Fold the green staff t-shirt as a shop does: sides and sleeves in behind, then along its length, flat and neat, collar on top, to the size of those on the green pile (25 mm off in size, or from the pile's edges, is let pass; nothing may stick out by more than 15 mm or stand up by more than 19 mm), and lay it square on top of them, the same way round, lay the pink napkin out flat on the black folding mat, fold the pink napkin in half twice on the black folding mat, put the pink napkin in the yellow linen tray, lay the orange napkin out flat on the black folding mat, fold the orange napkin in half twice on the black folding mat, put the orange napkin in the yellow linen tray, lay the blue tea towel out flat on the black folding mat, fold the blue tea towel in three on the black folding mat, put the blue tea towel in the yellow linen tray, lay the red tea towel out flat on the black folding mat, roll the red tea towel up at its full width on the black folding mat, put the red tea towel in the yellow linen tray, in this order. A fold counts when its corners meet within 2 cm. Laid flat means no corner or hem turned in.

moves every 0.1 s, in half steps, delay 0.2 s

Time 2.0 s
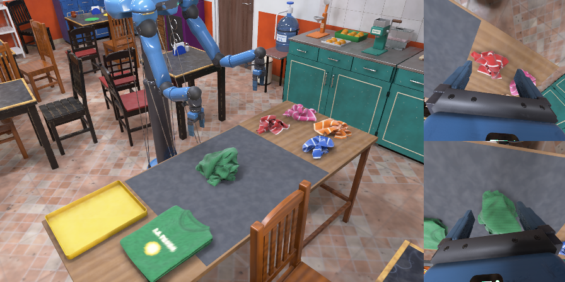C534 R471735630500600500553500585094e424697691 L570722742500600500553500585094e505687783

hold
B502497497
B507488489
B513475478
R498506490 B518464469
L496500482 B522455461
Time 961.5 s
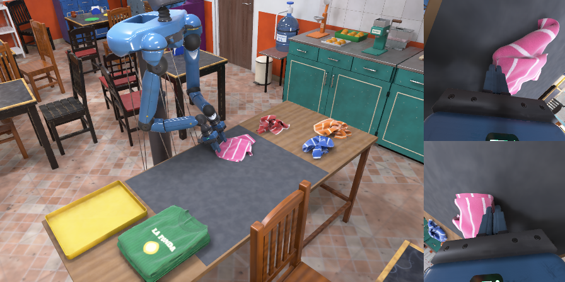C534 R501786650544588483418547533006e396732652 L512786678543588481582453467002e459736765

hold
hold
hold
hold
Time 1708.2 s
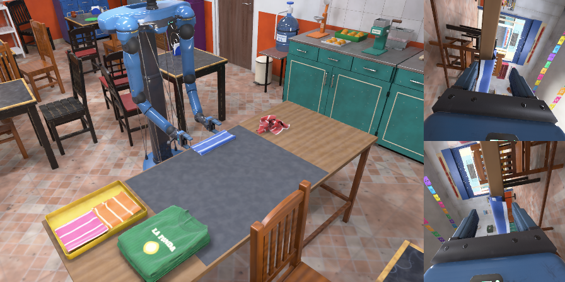C534 R458791678565500424500600500072e366736746 L505789719565499424500400500070e448736821

R506496494500500502496 L506498492500500500496
R502496498 L502496498
R500496500 L500494500
R500494500 L498496500
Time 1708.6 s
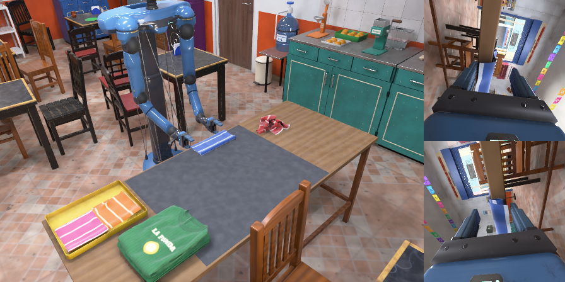C534 R460791676565500424500600500068e369736745 L507789716565500424500400500072e449736817

R500492500500500500496 L498496500502500500496
R498492502 L498494502
R498492504500500498496 L498494504500500500496
R496494504 L496498504
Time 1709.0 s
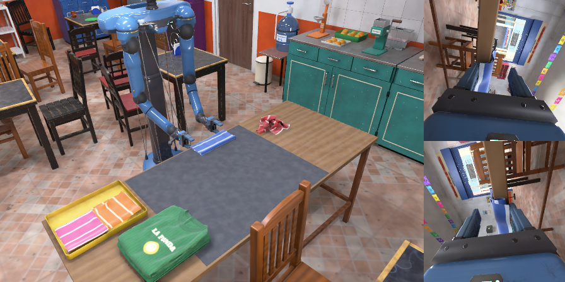C534 R460790676565500424499600500064e368736745 L507788717565500424500400499065e449736818

R496492504500500500496 L496498504500500500496
R496492504 L496498504
R496494504500498500496 L496496504500500500496
R498494504 L496496504
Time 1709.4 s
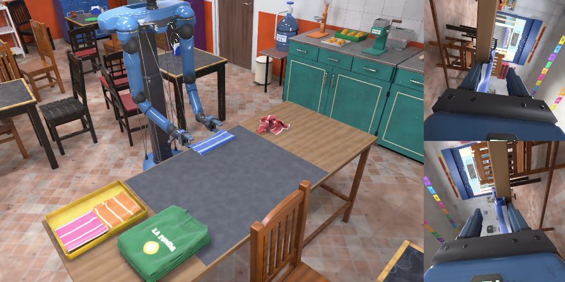C534 R459788676565500424500600500056e366736746 L506787717565500424500400500057e448736820

R498494504500500500496 L496498502500500500496
R498494502 L498498502
R498494500500500500496 L500498502498500500496
R498496500 L500498500
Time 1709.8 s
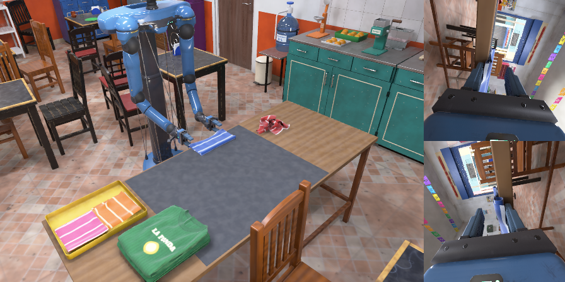C534 R458787677566500424500600500048e364736747 L505787718565500424500400499049e448736821

R500496500500500500494 L500496498500500500494
hold
R504498498 L502498498
R504498496 L506500496
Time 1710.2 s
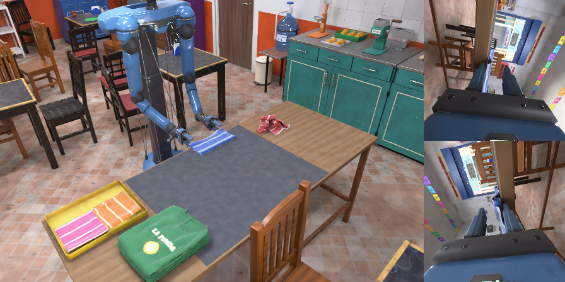C534 R458786677566500424500600500038e363736747 L505786718565500424500400500039e448736821

R506500494500500500494 L506500494500500500494
R506502494 L506500494
R506500494 L504500496
R504500496 L502500496
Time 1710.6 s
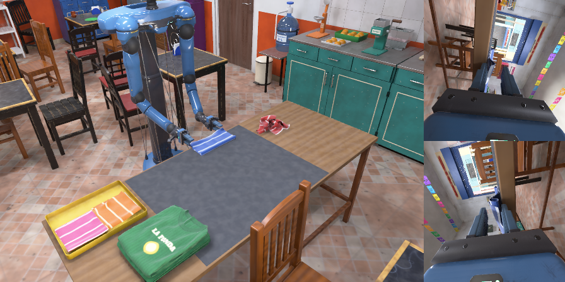C534 R459786676566500425500600500032e364736747 L506786717565500424500400500033e448736821

R502500498
L500500498
hold
L500500500
hold
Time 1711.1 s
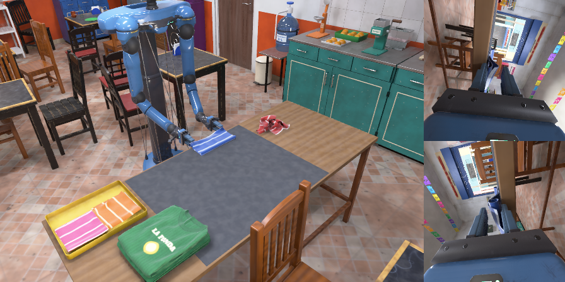C534 R460786675566500424500600500032e365736746 L507786716565500424500400500033e448736820

R498500502
R496500504 L498500502
R494498506 L496500506
R492498508 L494500508
R490500512 L492500508
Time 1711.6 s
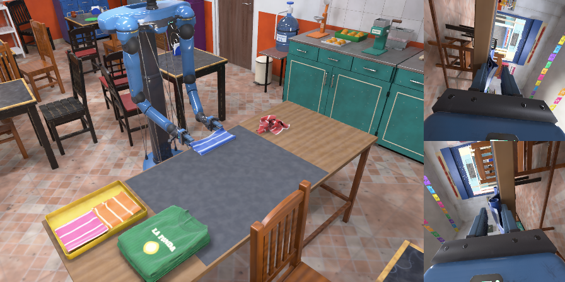C534 R459786676566500424500600500032e365736747 L507786716565500424500400500033e448736820

R490500512 L494500508
R490498510 L496500508
R494498508 L496500506
R496498506 L496498502
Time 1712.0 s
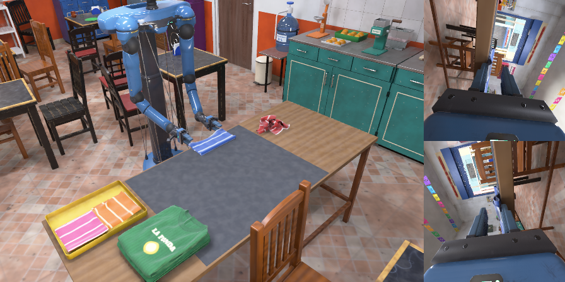C534 R457786678566500424500600500032e362736748 L505787718565500424500400500033e448736821

hold
hold
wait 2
R500506500500500500490 L500506502500500500490
R500510500500500500486 L500510502500500500485
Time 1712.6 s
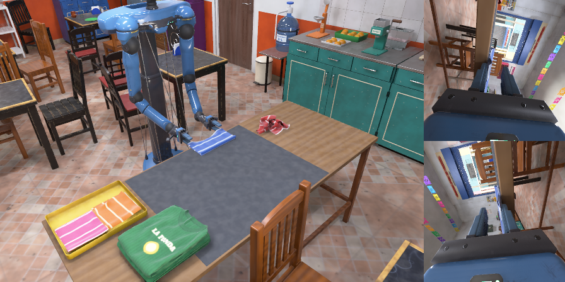C534 R457786679566500424500600500032e361736748 L505786719565500424500400500033e448736822

R500510500 L500508500
R500506500500500500481 L500506498500500500481
R500504500 L500504498
R500504498 L500504500
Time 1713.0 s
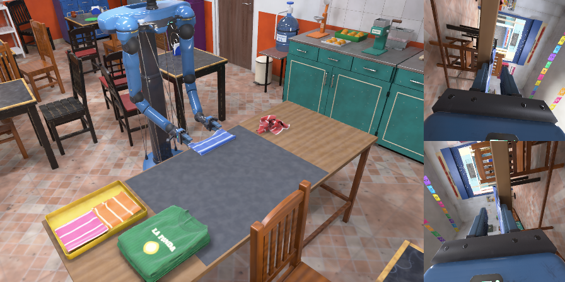C534 R456788679566500424500600500031e362736748 L505788719565500424500400500023e448736821

R502502498 L500502500
R504500496 L502500498
R504500496 L504500496
R504500494 L504500496
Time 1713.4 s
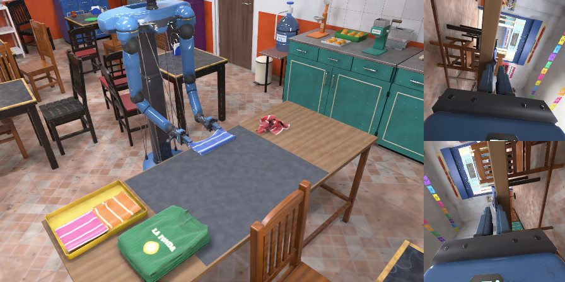C534 R457788679566500425500600500013e363736747 L505789719565500424500400500014e448736820

R504500494 L504498496
R504498496
hold
L500500498
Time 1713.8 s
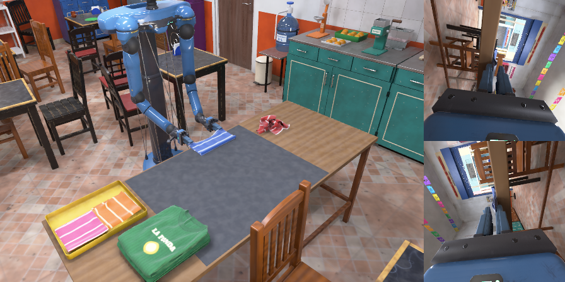C534 R458789678566500424500600500013e364736747 L506789718565500424500400500014e449736819

hold
hold
hold
R500500500500500500496 L500498502500500500496
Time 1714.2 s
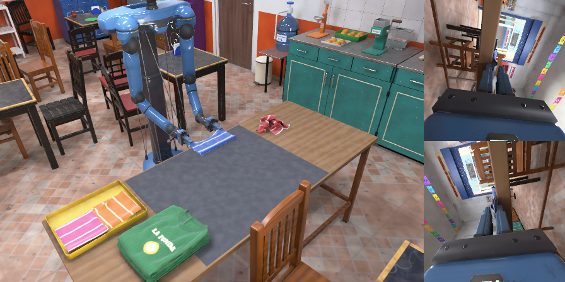C534 R458788678566500425500600500013e364736747 L506789717565500424500400500014e449736819

hold
R500500500
R500500500500500500505 L500500500500500500505
hold
hold
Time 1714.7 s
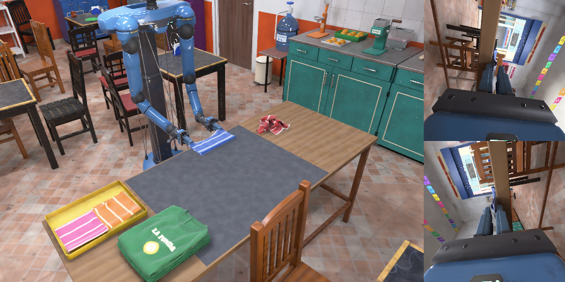C534 R458788678566500425500600500013e364736747 L506789718565500424500400500010e449736819

L500498500
hold
hold
L500500500
hold
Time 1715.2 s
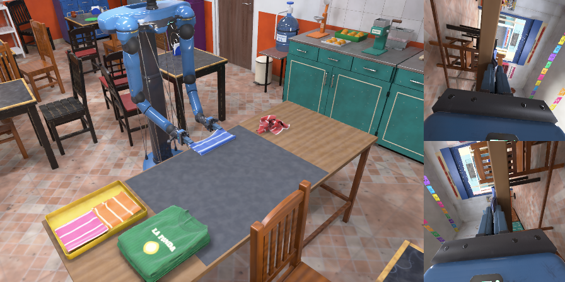C534 R458788677566500425500600500008e364736747 L506789718565500424500400500009e449736819

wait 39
R500500500500500500495 L500500500500500500495
R500504500 L500502500
R500506500 L500506500
R500506500 L500506500
L500504500
L500502500
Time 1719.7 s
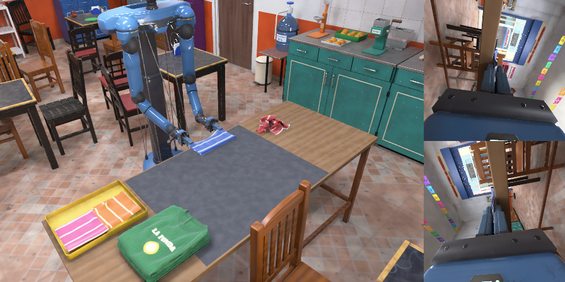C534 R458789677566500425500600500008e365736747 L506789718565500424500400500009e449736819

hold
L500500500
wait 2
R498480500506502504500 L498478502506500504500
R498460500512502510500 L496458504512500510500
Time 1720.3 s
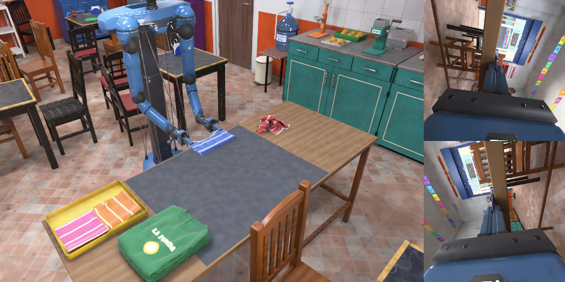C534 R458790677566500425500600500004e365736746 L506790718565500424500400500004e449736818

R498452500514500512500 L496454506514500512500
R498456498514500512500 L500458504514500512500
R502462496514500512500 L502462498514500512500
R504468494512500512500 L502466496514500510500
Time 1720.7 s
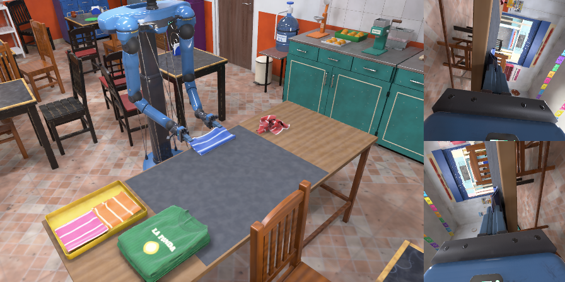C534 R458783677565510424494600507004e358735750 L506783718565510425506400493004e446735827

R504470494512500510500 L504468494512500510500
R504470496512500510500 L504470496512500512500
R502468496514500512500 L504468496514500512500
R504468494514500512500 L504466494514500510500
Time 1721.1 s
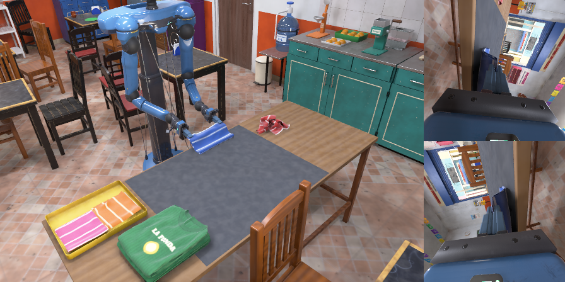C534 R458775676563523426485597517004e353735752 L506775718564523426515403483004e444734832

R508468492514500512500 L508466492514500512500
R510466490514500514500 L510466490516500514500
R512466488516500514500 L510466488516500512500
R512466486516500512500 L510466488516500512500
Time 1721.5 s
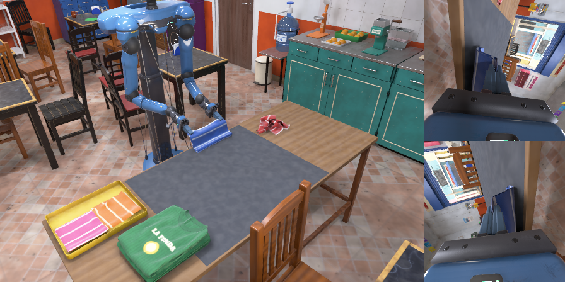C534 R459768675561535429477594527004e353734753 L507768716561535429523406473004e444734832

R514464486516500512500 L510464486516500514500
R514464488514500514500 L512466486514500514500
R514466488514500514500 L514466484514500512500
R514468484516500512500 L514468484516500512500
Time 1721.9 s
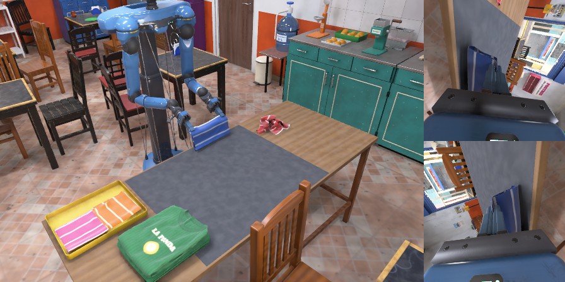C534 R462760672557549434469587538004e359735750 L510760714557549434532413463004e445735826

R514466482516500512500 L514468484516500512500
R514466482514500514500 L514468482514500512500
R516466480514500514500 L516468480514500514500
R518468480516500512500 L518468478516500514500
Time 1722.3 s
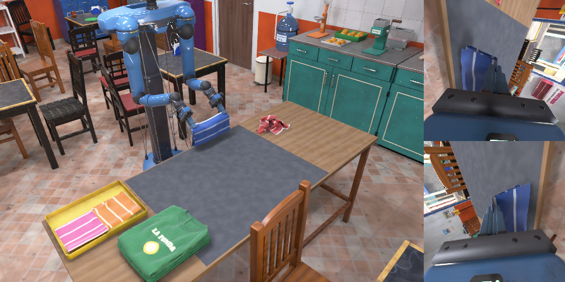C534 R465753669551562440460579547004e369736745 L513753710552561440540421453004e450736816

R518470478516500512500 L520470478516500512500
R520472478514500512500 L518474478516500512500
R522470476514500512500 L520472476514500512500
R522468470512500512500 L524468472512500510500
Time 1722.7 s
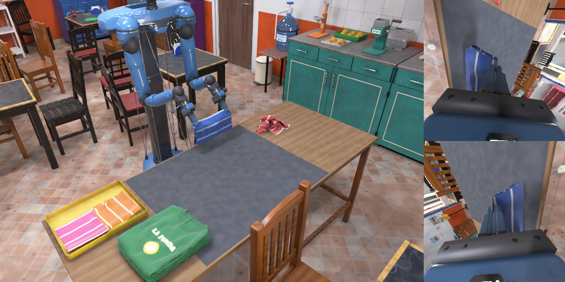C534 R469746664545573448453569555004e381735736 L516746705545573448547431445004e457735802

R520472472510500510500 L524472474510498508500
R518478478510500508500 L518480478510500508500
R512486488508500506500 L510488486506500506500
hold
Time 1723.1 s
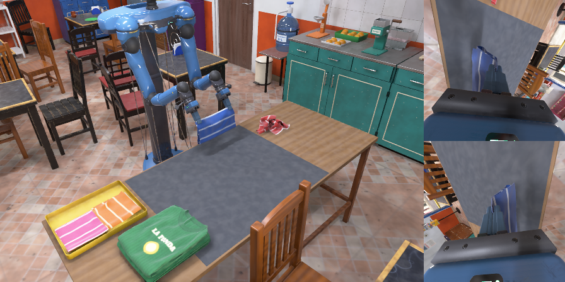C534 R474740658539581455447559561004e394730726 L521740700539580455552441439004e465730788

L500496502500500500500
hold
hold
hold
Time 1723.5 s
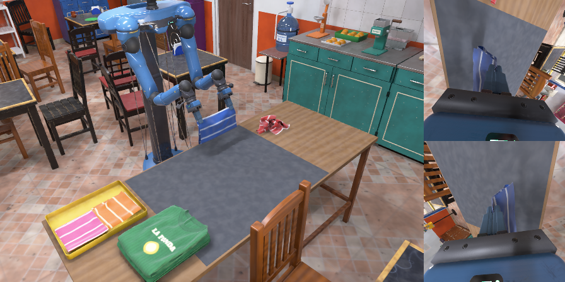C534 R476738657536583458446556563004e398728723 L523739698537583458554444437004e467729784

hold
R500502500
hold
hold
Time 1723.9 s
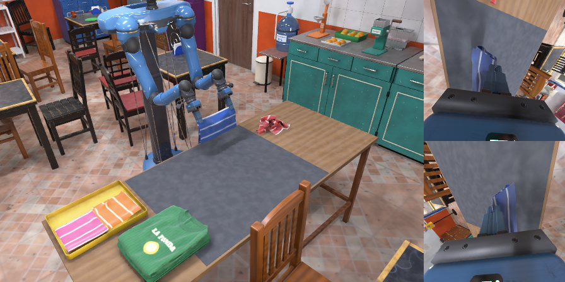C534 R475738657536583458446556563004e398728723 L523738698537583457554444437004e467729784

hold
hold
hold
hold
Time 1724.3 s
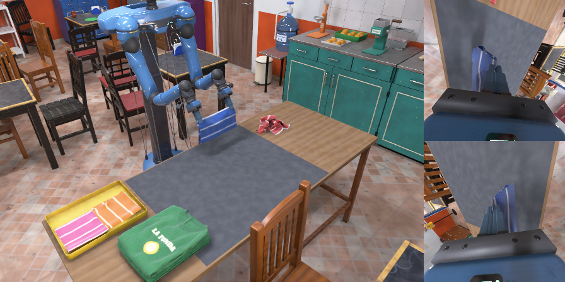C534 R475738657537583458446556563004e398728723 L523738698537583457554444437004e467729784

hold
hold
hold
hold
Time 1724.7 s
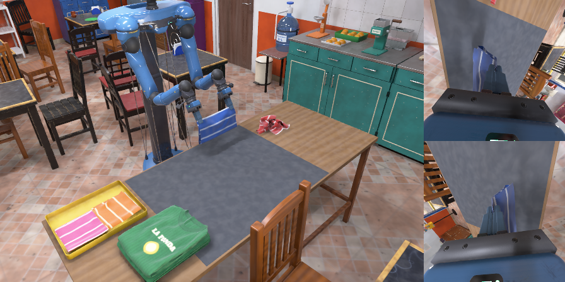C534 R475738657536583458446556563004e398728723 L523738698537583457554444437004e467729784

hold
hold
B500499500
B501495500
B502489500
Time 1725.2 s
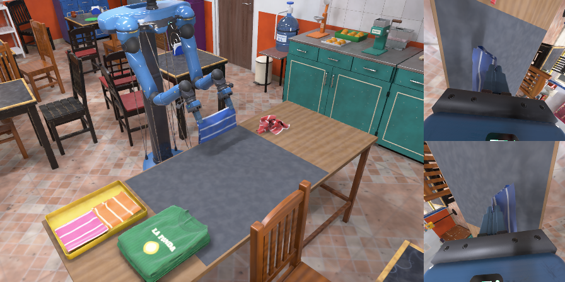C534 R475738657537583458446556563004e398728723 L523738698537583457554444437004e467729784

B503483500
L496500494502500500500 B504478500
B505474500
B506469500
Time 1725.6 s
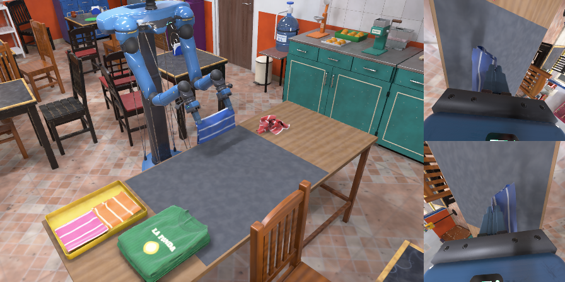C534 R473738654536583458446556563004e395728720 L521738695537583457554444437004e464729781

B507464500
B508459500
B509455500
B509451500
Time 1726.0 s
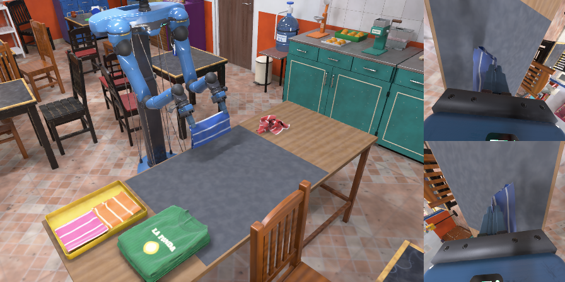C534 R464738643536583458446556563004e386728709 L512738684537583458554444437004e456728770

B510448499
B511444499
B512441500
B512438500
